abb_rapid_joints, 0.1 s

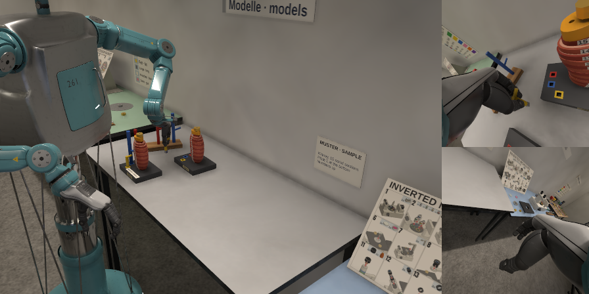R joints -17 58 -5 121 30 -53 36, 367 -370 176, 1 0 -100, 100 0 1, 65, tips 15 7 125, 21 87 126, 4 87 125. L joints 65 52 -121 117 -133 93 3, 248 353 98, 0 0 -100, 16 -99 0, 4, tips 15 -37 124, 21 -56 125, 3 -55 125. Torso joints 488. Base. Camera 851 -1048 750, -22 89 -41, 97 25 0
T_ROB_R: MoveAbsJ [-17.0,58.4,-4.5,120.7,30.5,-53.2,35.8], vmax, fine, tool0;
T_ROB_R: g_MoveTo 65.5;
T_ROB_R: Set_thumb [15.1,6.7,124.8];
T_ROB_R: Set_index [21.0,87.2,125.6];
T_ROB_R: Set_middle [4.2,87.2,125.3];
T_ROB_L: MoveAbsJ [65.1,52.1,-120.9,116.7,-133.1,93.2,2.5], vmax, fine, tool0;
T_ROB_L: g_MoveTo 3.8;
T_ROB_L: Set_thumb [15.1,-36.9,124.3];
T_ROB_L: Set_index [20.8,-56.1,124.8];
T_ROB_L: Set_middle [3.5,-55.3,125.0];
Set_torso [488.4];
Set_base [0.0,0.0,0.0];

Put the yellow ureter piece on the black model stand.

T_ROB_R: MoveAbsJ [-17.0,58.3,-4.7,120.5,30.4,-53.1,35.7], vmax, fine, tool0;
T_ROB_R: g_MoveTo 65.4;
T_ROB_R: Set_thumb [15.2,7.3,124.8];
T_ROB_R: Set_index [21.0,86.5,125.7];
T_ROB_R: Set_middle [4.1,87.0,125.3];
T_ROB_L: MoveAbsJ [67.4,49.3,-123.4,115.0,-135.1,91.9,-1.4], vmax, fine, tool0;
T_ROB_L: g_MoveTo 0.0;
T_ROB_L: Set_thumb [14.8,-45.0,121.9];
T_ROB_L: Set_index [20.4,-51.4,123.1];
T_ROB_L: Set_middle [4.0,-52.0,123.6];
Set_torso [489.4];
